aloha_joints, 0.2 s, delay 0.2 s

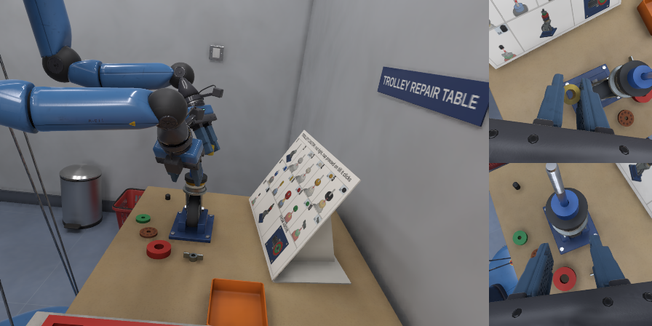R joints -2 -1 95 32 -79 114, 484 -88 190, 24 52 -82, 91 -42 0, 47. L joints -8 6 92 22 -70 139, 560 71 214, 41 -41 -82, -72 -70 -1, 20. Torso joints 845. Base. Camera 421 -837 499, 24 91 -33, 97 -22 12
[-0.137, 0.101, 1.601, 0.383, -1.215, 2.433, 0.21, -0.031, -0.020, 1.667, 0.552, -1.372, 1.998, 0.50, 0.845, 0.000, 0.000, 0.000]

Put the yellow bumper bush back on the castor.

[-0.236, 0.134, 1.745, 0.430, -1.436, 2.385, 0.00, 0.081, -0.111, 1.536, 0.604, -1.250, 1.776, 0.74, 0.845, 0.000, 0.000, 0.000]
